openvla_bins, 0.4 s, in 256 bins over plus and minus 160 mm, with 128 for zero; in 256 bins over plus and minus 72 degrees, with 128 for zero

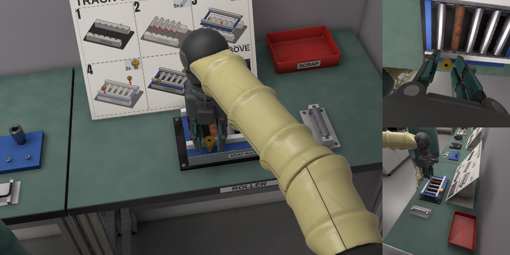R 38 22 1005, 7 67 74, 100 1 -10, 35. Camera 1700, -7 -66 -74

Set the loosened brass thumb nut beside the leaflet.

128 128 128 131 159 162 81
